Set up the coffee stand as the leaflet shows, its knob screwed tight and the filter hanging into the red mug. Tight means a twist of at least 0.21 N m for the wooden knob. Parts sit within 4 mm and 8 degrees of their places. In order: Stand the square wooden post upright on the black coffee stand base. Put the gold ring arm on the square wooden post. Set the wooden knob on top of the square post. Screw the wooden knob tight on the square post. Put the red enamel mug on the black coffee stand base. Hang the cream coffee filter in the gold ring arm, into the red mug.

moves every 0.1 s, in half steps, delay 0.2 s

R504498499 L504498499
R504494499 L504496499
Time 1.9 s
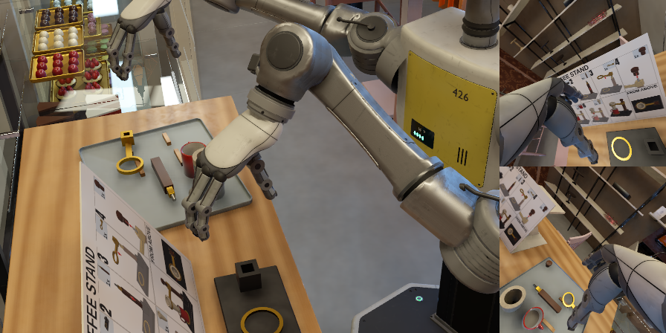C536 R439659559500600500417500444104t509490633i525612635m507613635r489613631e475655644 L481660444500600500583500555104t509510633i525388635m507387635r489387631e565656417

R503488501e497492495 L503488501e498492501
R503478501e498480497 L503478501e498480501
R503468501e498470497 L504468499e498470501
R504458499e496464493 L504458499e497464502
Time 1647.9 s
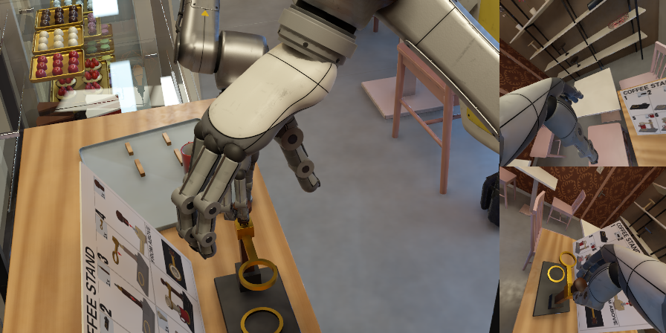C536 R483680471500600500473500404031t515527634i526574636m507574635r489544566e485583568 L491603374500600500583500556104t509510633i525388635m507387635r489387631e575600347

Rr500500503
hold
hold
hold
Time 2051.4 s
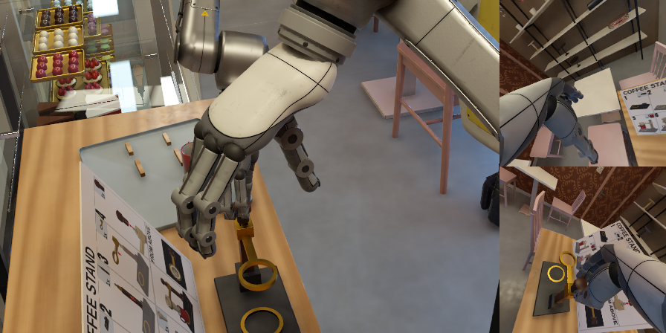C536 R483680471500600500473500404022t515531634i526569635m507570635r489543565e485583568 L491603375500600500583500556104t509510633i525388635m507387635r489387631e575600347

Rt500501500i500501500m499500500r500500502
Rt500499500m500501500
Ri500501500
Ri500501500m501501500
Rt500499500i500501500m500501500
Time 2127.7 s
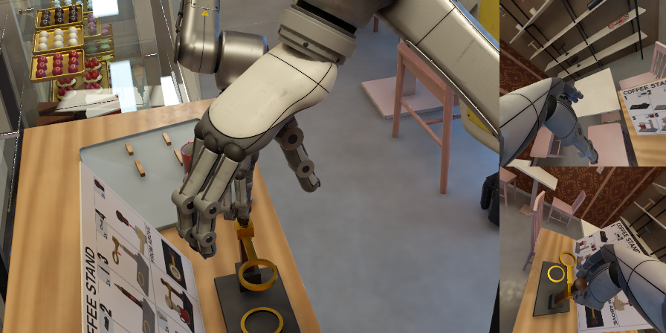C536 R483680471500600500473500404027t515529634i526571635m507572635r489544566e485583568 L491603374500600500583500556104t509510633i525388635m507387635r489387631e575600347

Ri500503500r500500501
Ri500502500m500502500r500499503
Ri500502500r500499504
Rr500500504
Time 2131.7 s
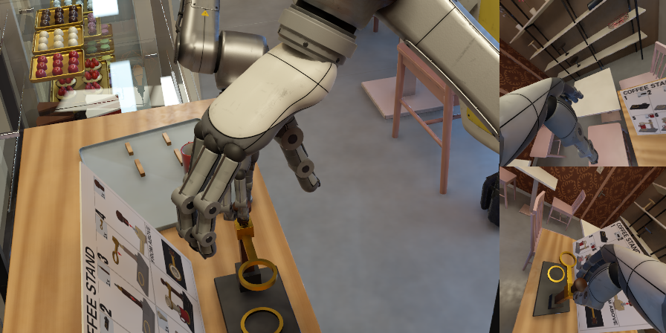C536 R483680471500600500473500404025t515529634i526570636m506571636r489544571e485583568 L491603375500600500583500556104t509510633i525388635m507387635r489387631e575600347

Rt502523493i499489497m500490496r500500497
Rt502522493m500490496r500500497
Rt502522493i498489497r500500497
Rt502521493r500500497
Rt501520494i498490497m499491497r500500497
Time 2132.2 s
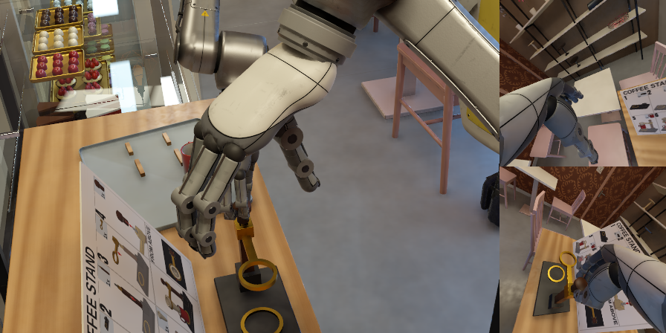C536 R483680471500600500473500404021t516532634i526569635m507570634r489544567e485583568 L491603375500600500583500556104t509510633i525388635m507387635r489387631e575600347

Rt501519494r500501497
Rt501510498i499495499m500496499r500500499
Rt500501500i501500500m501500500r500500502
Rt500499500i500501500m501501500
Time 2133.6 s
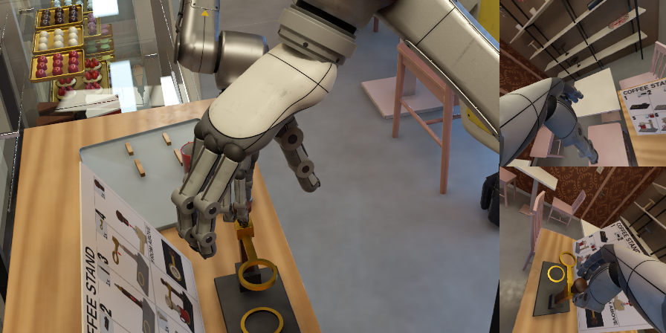C536 R483680471500600500473500404036t514524634i526577635m507577635r489544571e485583568 L491603375500600500583500556104t509510633i525388635m507387635r489387631e575600347

hold
Rt500503500i500497500m500497500
Rt501504500i500495500m500496500
Rm500496500
Rt501503500i500495500m500495500
Rt500503500i500496500m500496500
Rm500497500
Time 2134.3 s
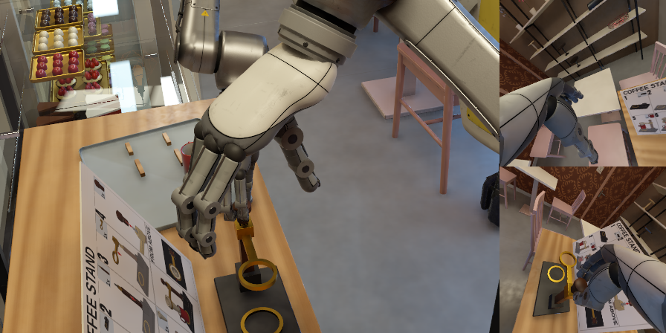C536 R483680471500600500473500404027t515528634i526571635m507572635r489543571e485583568 L491603374500600500583500556104t509510633i525388635m507387635r489387631e575600347

hold
Rt501511497i499495498m500495498r500500498
Rt502520494i498490497m499491496r500500497
Rt502522493i498490497m499490496r500500497
Rt502522493i498489497m499489496r500500497
Rt502521493r500500497
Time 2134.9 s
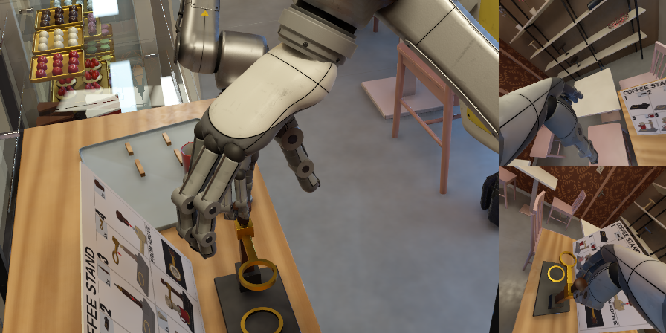C536 R483680471500600500473500404022t515531633i526568635m506569635r489544568e485583568 L491603375500600500583500556104t509510633i525388635m507387635r489387631e575600347

Rt501521493r500500497
Rt501520494m500491497r500500497
Rt501518495i499490497r500501497
Rt500509498i499495499m500495499r500500499
Rt500501500i499500500m500500499r500500502
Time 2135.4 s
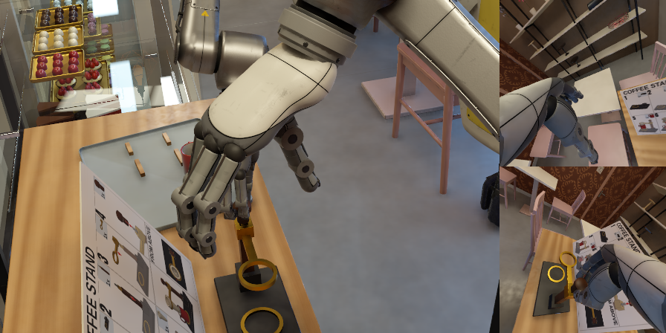C536 R483680471500600500473500404022t515531634i525568635m506569635r489544564e485583568 L491603374500600500583500556104t509510633i525388635m507387635r489387631e575600347

Rt500500499i500501500m500501500
Rt500500499i500501500
Rt500500499i500501500m500501500
Rt500499500i500501500
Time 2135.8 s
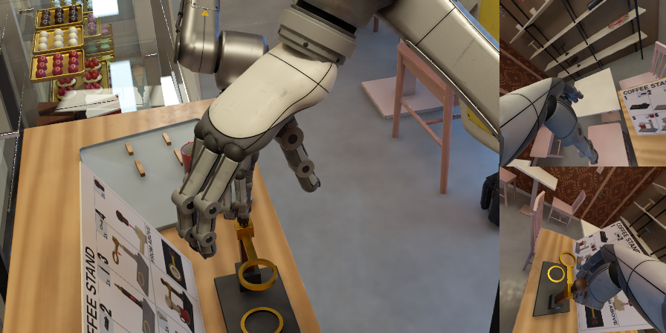C536 R483680471500600500473500404025t515529634i525570635m506570635r489544565e485583568 L491603374500600500583500556104t509510633i525388635m507387635r489387631e575600347

Rt499496501i500505500m500505500
Rt499495501i500506500m500506500r500500503
Rr500500504
Rt500499500r500500504
Rr500500503
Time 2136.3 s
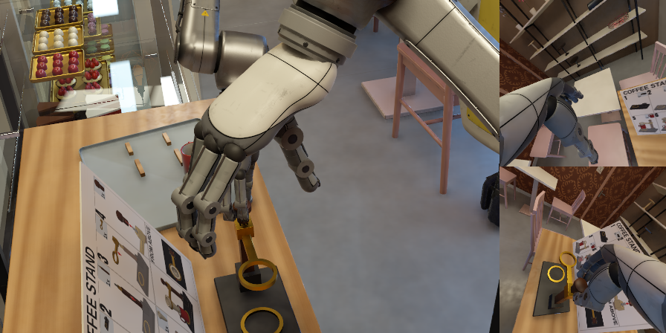C536 R483680471500600500473500404035t514525634i526575636m506576635r489544567e485583568 L491603374500600500583500556104t509510633i525388635m507387635r489387631e575600347

hold
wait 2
Rt500503500i500496500m500497500
Rt501504500i500495500m500495500
Rt501504500i500494500
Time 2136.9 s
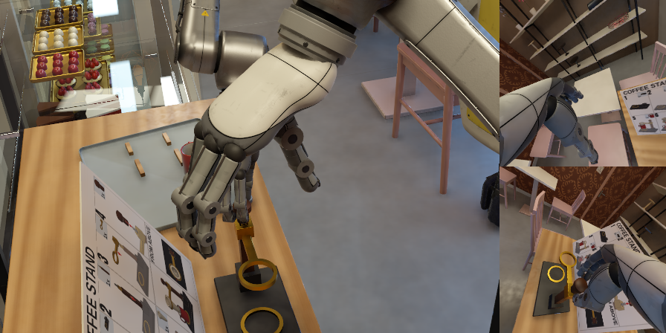C536 R483680471500600500473500404036t514525634i525576636m506577635r489544571e485583568 L491603374500600500583500556104t509510633i525388635m507387635r489387631e575600347

Rt501504500i500495500m500495500
Rm500496500
Rt500499500i500499500m501500500
Rt500508498i499495498m500497498r500500499
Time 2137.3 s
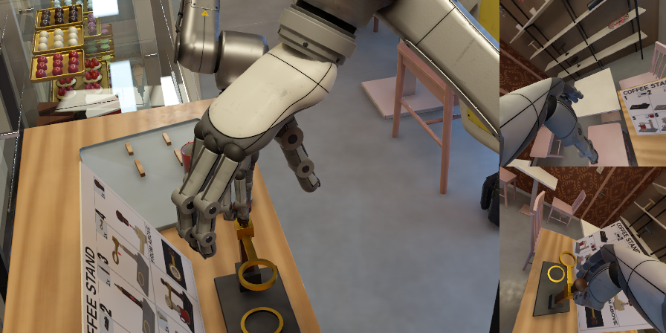C536 R483680471500600500473500404026t515529634i526570636m506571635r489544571e485583568 L491603375500600500583500556104t509510633i525388635m507387635r489387631e575600347

Rt501517495i499491497m500494497r500500497
Rt502523493i498489496m499490496
Rt502522493r500500497
Rt502522493i498488496r500500497
Rt502522493m500491497r500500497
Rt502522493r500500497
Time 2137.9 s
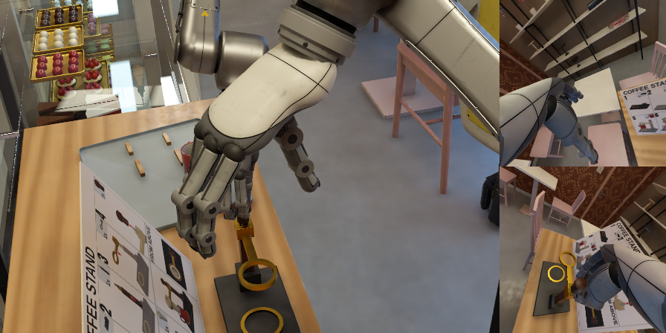C536 R483680471500600500473500404022t515531633i525568635m506569634r489544568e485583568 L491603375500600500583500556104t509510633i525388635m507387635r489387631e575600347

Rt501521494r500501497
Rt501520494i499489497m500492497r500501497
Rt500510498i499494499m500496499r500500499
Rt500500499i499500500m500499500r500499502
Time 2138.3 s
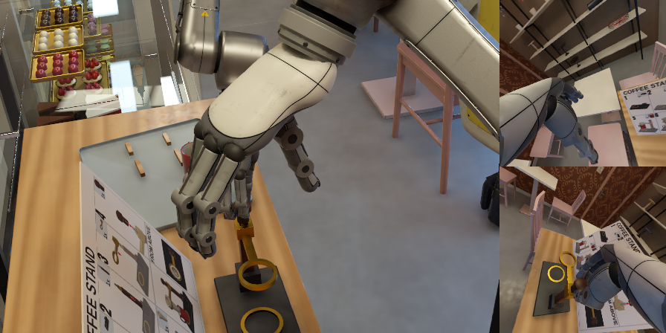C536 R483680471500600500473500404021t515531634i525568635m506569634r489544564e485583568 L491603375500600500583500556104t509510633i525388635m507387635r489387631e575600347

Rt500499500i499501500m500501500
hold
Rt500501500i500501500m500501500
Rt500500499i500501500m500501500
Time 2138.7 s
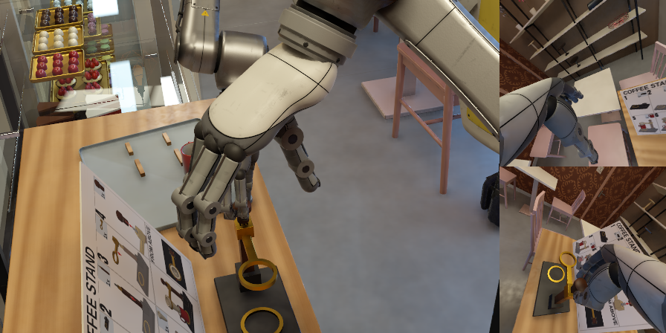C536 R483680471500600500473500404026t515529634i525570636m506571635r489544565e485583568 L491603374500600500583500556104t509510633i525388635m507387635r489387631e575600347

Rt499496500i500505500m500505500
Rt499495500i500506500m500507500r500500503
Rm500505501r500500505
Rt500499501r500500505
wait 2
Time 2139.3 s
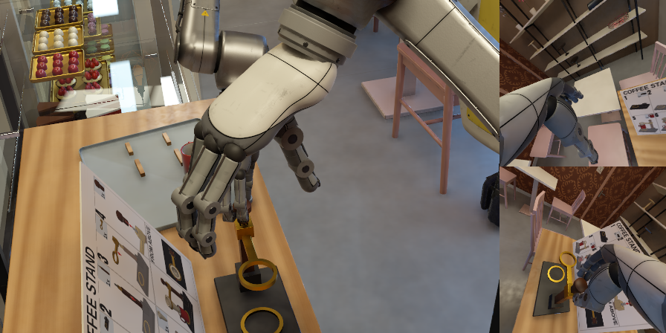C536 R483680471500600500473500404036t514524634i525576636m506577635r489544569e485583568 L491603374500600500583500556104t509510633i525388635m507387635r489387631e575600347

Rr500500501
hold
Rt501505500i500496500m500496500
Rt501506500i500495500m500494500
Rt501506500i500495500m500494500
Rt500501500i500499500m500499500
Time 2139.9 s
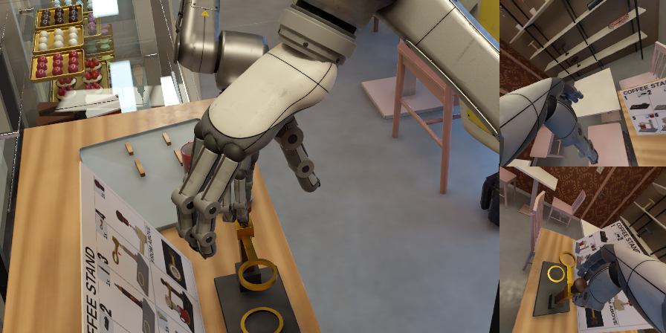C536 R483680471500600500473500404032t515527635i525575636m506575636r489544571e485583568 L491603374500600500583500556104t509510633i525388635m507387635r489387631e575600347

Rt500507498i500498499m500498498r500500499
Rt501514496i500495498m500495497r500500497
Rt502521493i499491497m500491496
Rt502522493i499491498m500491497r500500497
Rt502521493i499491498m500491497r500500497
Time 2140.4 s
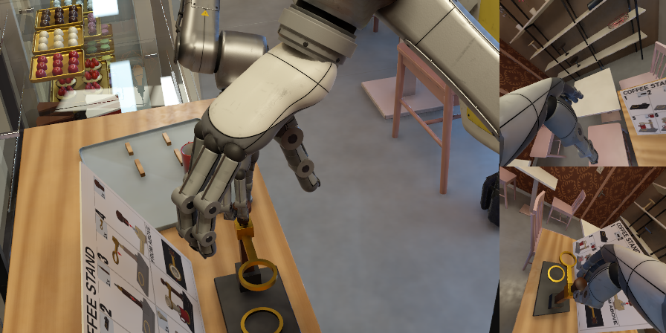C536 R483680471500600500473500404024t515531634i525571635m506571635r489544570e485583568 L491603375500600500583500556104t509510633i525388635m507387635r489387631e575600347

Rt502522492i499489497m500490496r500500497
Rt502522493r500500497
Rt502521493i498490497m500490497r500501497
Rt502520493i498491497m500491497r500501497
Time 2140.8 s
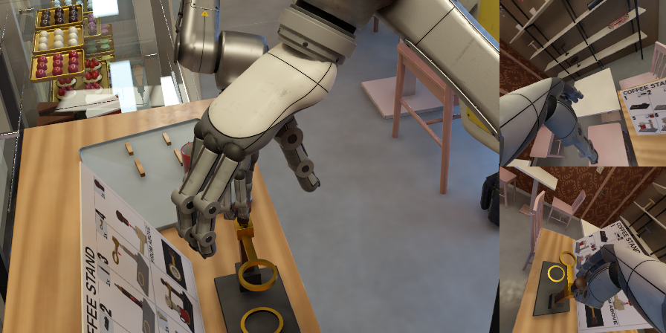C536 R483680471500600500473500404021t516533634i526570635m507570634r489544565e485583568 L491603375500600500583500556104t509510633i525388635m507387635r489387631e575600347

Rt501511497i499495499m500495499r500500499
Rt500501500i501500500m500500499r500499502
Rt500499500m500501500
Ri500501500
Ri500501500m500501500
Rt500500499i500502500m500502500
Rt500497500i500504500m500505500
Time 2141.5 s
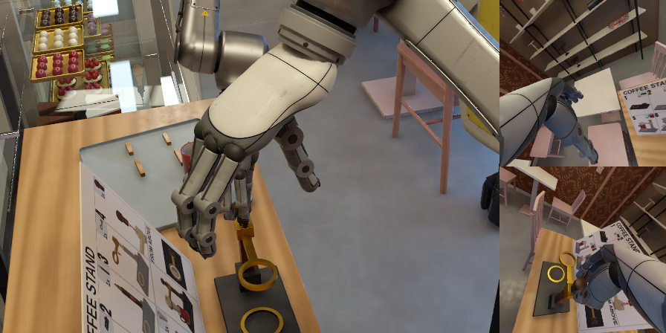C536 R483680471500600500473500404026t515529634i526571635m507572635r489544565e485583568 L491603374500600500583500556104t509510633i525388635m507387635r489387631e576600347

hold
Rt500497500m500502500
Ri500502500r500500502
Rt500498500r500500504
Ri499501500m500501500r500500505
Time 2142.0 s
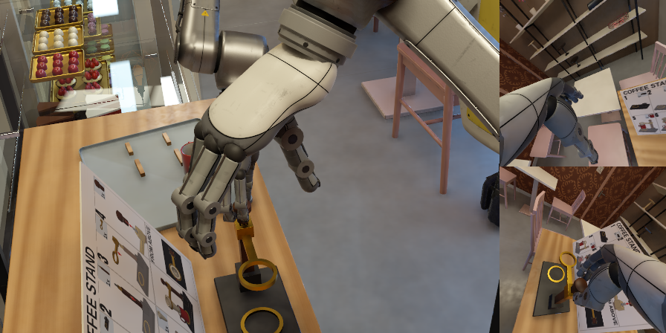C536 R483680471500600500473500404033t515526634i526575635m507576635r489543565e485583568 L491603374500600500583500556104t509510633i525388635m507387635r489387631e575600347

Ri499501500
Rr500500502
Rt500503500i500497500m500497500r500500501
Rt501505500m500496500r500500501
Ri500496500
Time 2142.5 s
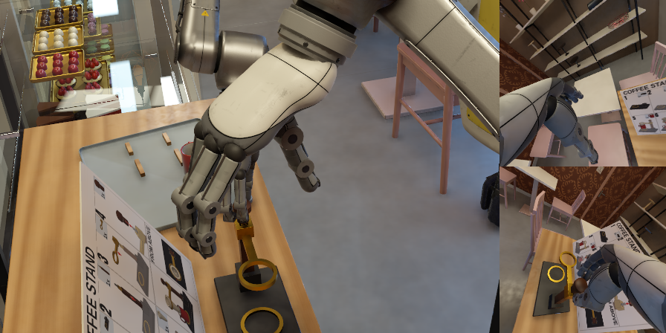C536 R483680471500600500473500404035t514525634i525576635m507577635r489543571e485583568 L491603375500600500583500556104t509510633i525388635m507387635r489387631e575600347

Rt501504500i500496500m500496500
Rt500499500i500496500m500496500
Rt499500500i500501500m500501500
Rt501509498i499498499m500498499r500500499
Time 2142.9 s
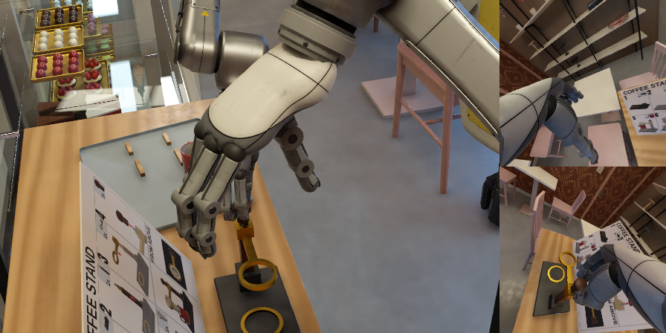C536 R483680471500600500473500404027t515529634i525572635m507572635r489543571e485583568 L491603375500600500583500556104t509510633i525388635m507387635r489387631e575600347

Rt502518495i499494498m500494497r500500497
Rt502521494i499491498m499491497
Rt501520494i499491498m499491497r500500497
Rt501519494r500500497
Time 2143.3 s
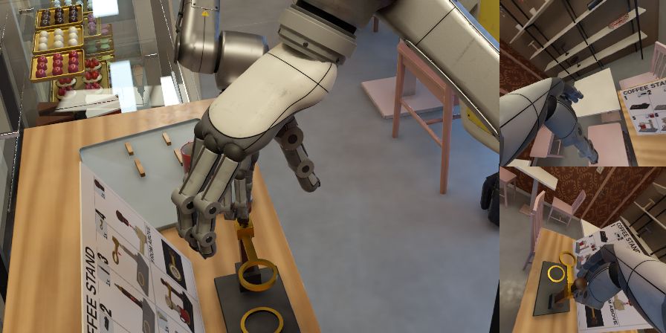C536 R483680471500600500473500404023t516532634i525570635m507571634r489543569e485583568 L491603375500600500583500556104t509510633i525388635m507387635r489387631e575600347

Rt501520494i499491497m500491497r500500497
Rt501521493r500500497
Rt501511498i499495499m500496499r500500499
Rt500501500i500501500m499500500r500500502
Rt500499500m500501500
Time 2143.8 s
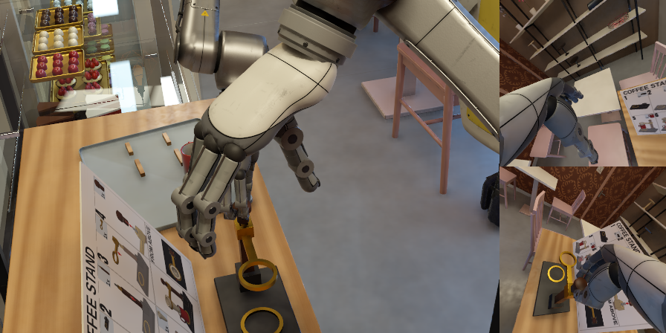C536 R483680471500600500473500404022t515532634i525569635m506570634r489543565e485583568 L491603375500600500583500556104t509510633i525388635m507387635r489387631e575600347

Ri500501500
Rt500500499i500501500m500501499
Rt500500499i500502500m500502500
Rt500497500i500504500m500504500
Ri500503500
Rm500502500
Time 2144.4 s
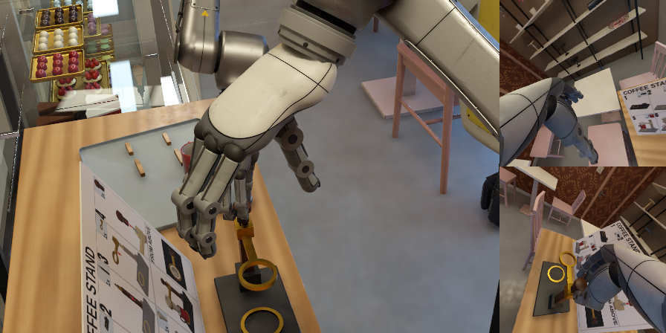C536 R483680471500600500473500404028t515529633i525573635m506573634r489544567e485583568 L491603374500600500583500556104t509510633i525388635m507387635r489387631e575600347

Rt500498500i500501500r500500502
Ri500501500m500501500r500500503
Ri500502500r500500503
Rm501501501r500500502
Rm501501501
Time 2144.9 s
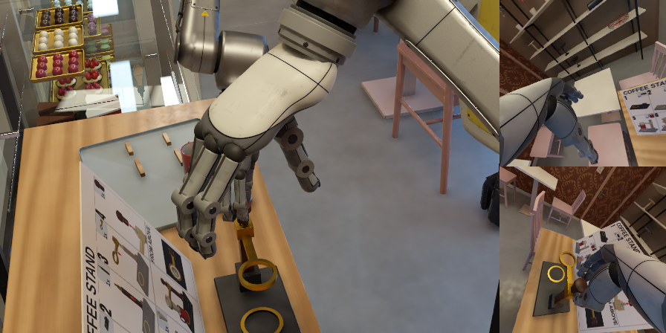C536 R483680471500600500473500404034t515526634i525576635m506576634r489543570e485583568 L491603374500600500583500556104t509510633i525388635m507387635r489387631e575600347

Rt500502501i500498501m501498501r500500501
Rt501504501i500497501m500495500
Ri500496500m500495500
Rt501505500i500494500m500495500
Rt500504499i500497499m500498499
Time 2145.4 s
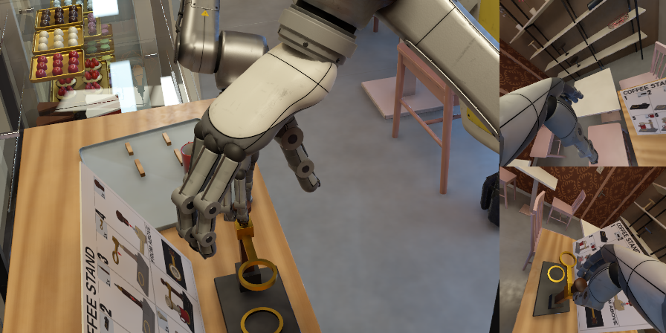C536 R483680471500600500473500404028t515529635i525574636m507572635r489543571e485583568 L491603375500600500583500556104t509510633i525388635m507387635r489387631e575600347

Rt501513497i499494499m499495498r500500498
Rt502520493i499492497m499492496r500500497
Rt501519494r500500497
Rt501515496i499493498m500493498r500500497
Rt501514496r500500497
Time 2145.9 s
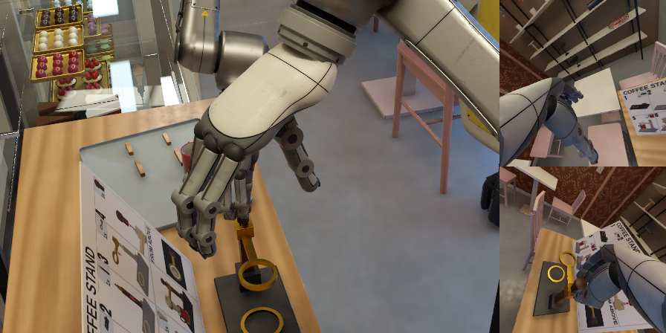C536 R483680471500600500473500404023t515532634i525570635m506570635r489543570e485583568 L491603375500600500583500556104t509510633i525388635m507387635r489387631e575600347

Rt501515496m500492498r500500497
Rt501515496r500500497
Rt500514496m500493497r500501497
Rt500507498i500497499m500497499r500500499
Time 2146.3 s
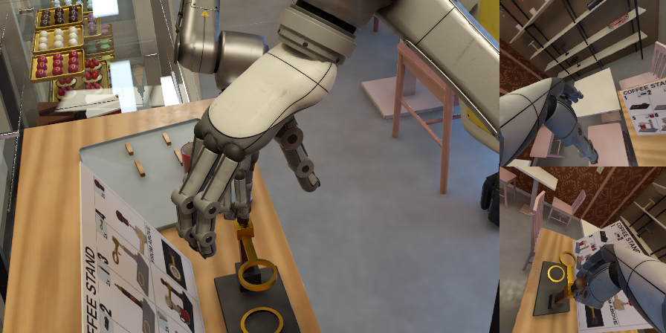C536 R483680471500600500473500404022t515532634i525570635m506570635r489544565e485583568 L491603375500600500583500556104t509510633i525388635m507387635r489387631e575600347

Rt500501500i500501500m500501500r500500502
Rt500499500
Ri500501500m500501500
Ri500501500m500501500
Rt500500499i500502500m500501500
Rt499496500i500504500m500505500
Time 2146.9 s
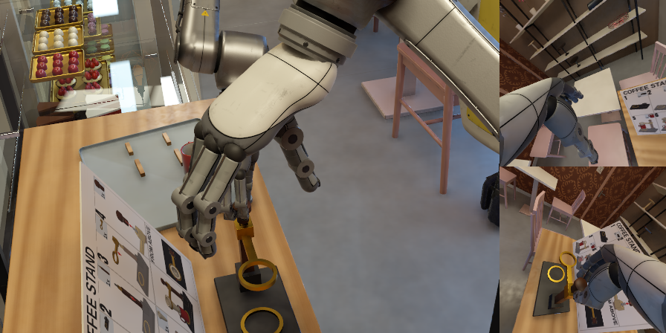C536 R483680471500600500473500404026t515529634i526571635m506572635r489544566e485583568 L491603374500600500583500556104t509510633i525388635m507387635r489387631e575600347

Rt499496500i500503500m500504500
hold
Ri500501500m500501500r500500503
Ri500502500r500500504
Rr500500504
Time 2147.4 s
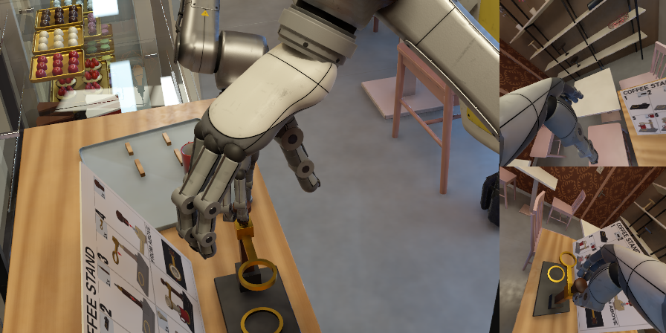C536 R483680471500600500473500404034t514525634i526575635m506576635r489544566e485583568 L491603374500600500583500556104t509510633i525388635m507387635r489387631e575600347

hold
Rr500500502
Rt501504500i500498500m500497500
Rt501505500i500497500m500495500
Ri500497500
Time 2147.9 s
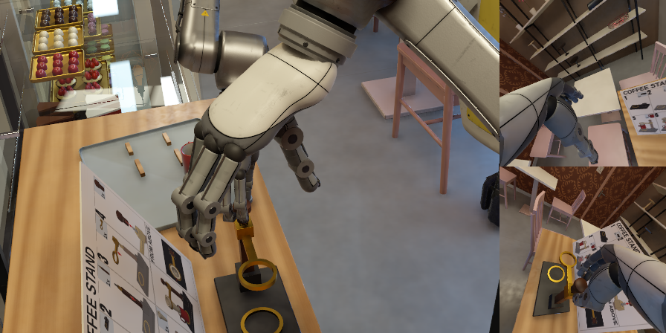C536 R483680471500600500473500404035t514525634i526576635m506576635r489544571e485583568 L491603374500600500583500556104t509510633i525388635m507387635r489387631e575600347

Rt501504500i500497500m500495500
Rt500499500i500497500
Ri500497501m501500500
Ri500497501
Rt501508499i500499500m500496499r500500499
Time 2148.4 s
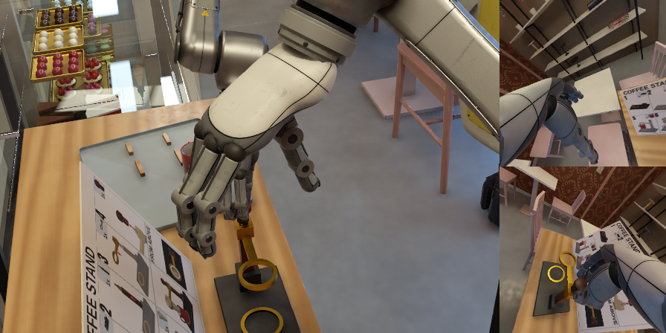C536 R483680471500600500473500404026t515529634i526572635m506570636r489544571e485583568 L491603375500600500583500556104t509510633i525388635m507387635r489387631e575600347

Rt501513497i499497498m499493498r500500497
Rt501513497
Rt501512497i499496499m500493498r500500497
Rt500506499i500498500m500497499r500500499
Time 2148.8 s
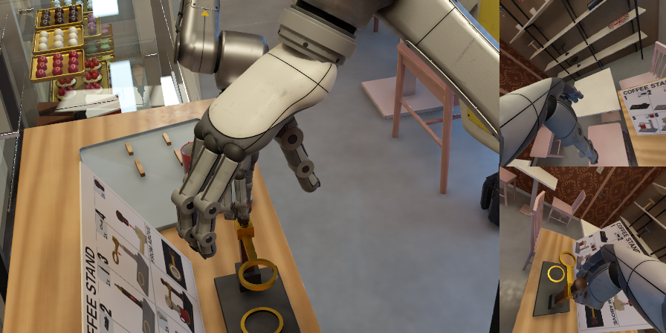C536 R483680471500600500473500404023t515531634i525570635m507570635r489544570e485583568 L491603375500600500583500556104t509510633i525388635m507387635r489387631e575600347

Rt500499500i500500501m501500500r500500502
Rt500499500i500501500m500501500
Rt500499500i500501500m500501500
Rt500499500i500502500m500501500
Rt500499500i500502500m500502500
Rt499495500i500504500m500505500
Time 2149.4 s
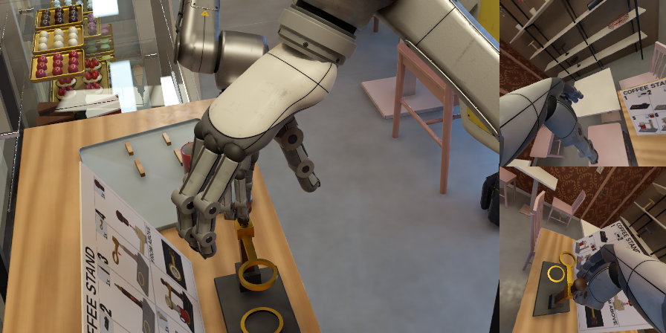C536 R483680471500600500473500404027t515529634i525571635m507571636r489544570e485583568 L491603374500600500583500556104t509510633i525388635m507387635r489387631e575600347

Rt499496500m500504500
Rt500497500i500503500m500504500
hold
Rr500500501
hold
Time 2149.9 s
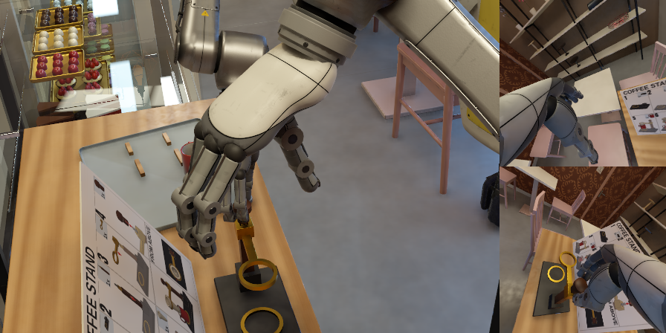C536 R483680471500600500473500404036t514525634i525576635m507577636r489544571e485583568 L491603374500600500583500556104t509510633i525388635m507387635r489387631e575600347

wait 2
Rt501504500i500497500m500496500
Rt501505500i500495500m500494500
Rt501505500
Rt501504500i500495500m500495499
Rt500500499i501500500m500499499
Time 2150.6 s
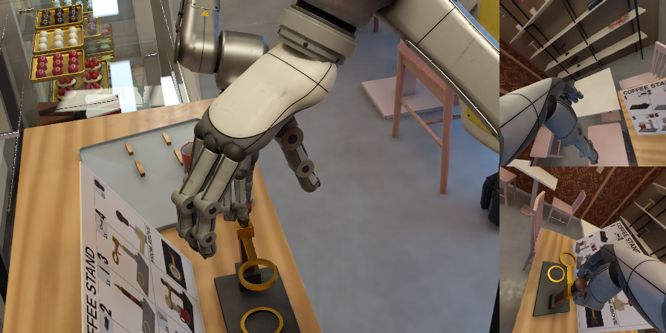C536 R483680471500600500473500404027t515529634i525572635m507572636r489544571e485583568 L491603375500600500583500556104t509510633i525388635m507387635r489387631e575600347

Rt501508498i500497499m500495498r500500499
Rt501517495i499493498m499492497r500500497
Rt502523493i498489497m499489496
Rt502522493r500500497
Rt502522493m500489496r500500497
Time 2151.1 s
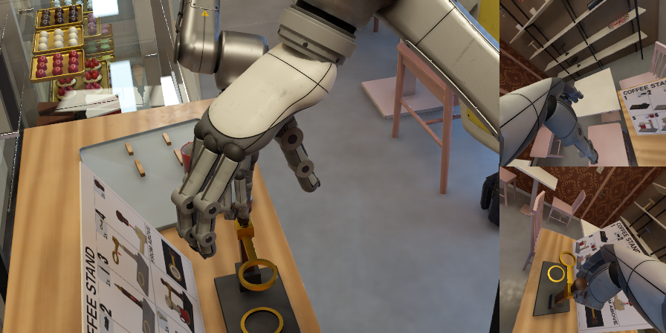C536 R483680471500600500473500404022t515531633i526569635m506569635r489544569e485583568 L491603375500600500583500556104t509510633i525388635m507387635r489387631e575600347

Rt502522493i499490497r500500497
Rt501521493r500500497
Rt501520494i499491497m500490496r500501497
Rt500510498i499495499m500495499r500500499
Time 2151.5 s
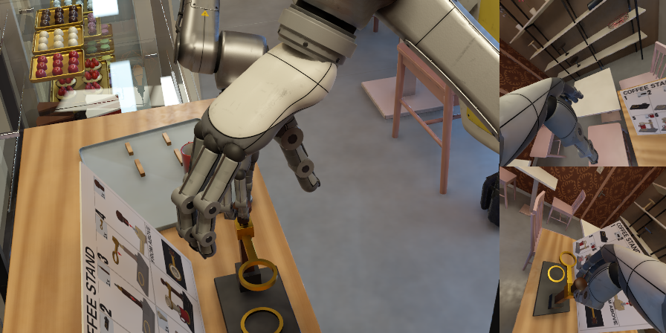C536 R483680471500600500473500404021t515531634i526569635m507569635r489544566e485583568 L491603375500600500583500556104t509510633i525388635m507387635r489387631e575600347

Rt500501500i499500500m499500500r500500502
Rt500499500i500501500m500501500
Ri500501500
Ri500501500m500501500
Rt500500499i500501500m500501500
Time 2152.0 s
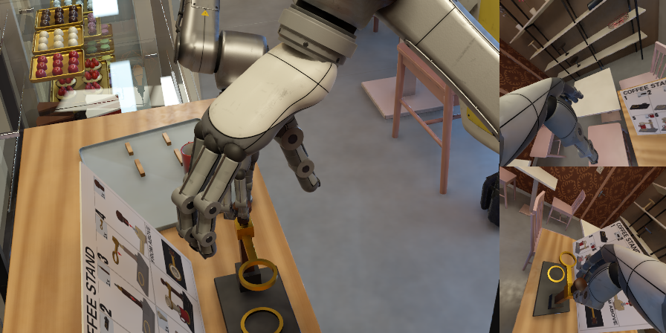C536 R483680471500600500473500404026t515529634i526571635m506571635r489544566e485583568 L491603374500600500583500556104t509510633i525388635m507387635r489387631e575600347

Rt499496500i500505500m500505500
Rt499495500i500505500m500506500r500499502
Rr500499504
Rt500499500i500502500
Rr500500503
hold
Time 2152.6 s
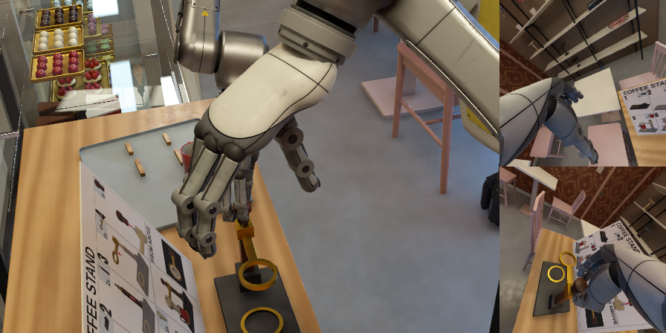C536 R483680471500600500473500404036t514524634i526576635m506577635r489543569e485583568 L491603374500600500583500556104t509510633i525388635m507387635r489387631e575600347

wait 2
Rt500502500i500497500m500497500
Rt501504500i500496500m500495500
Ri500496500
Rt500503501i500496500m500495500
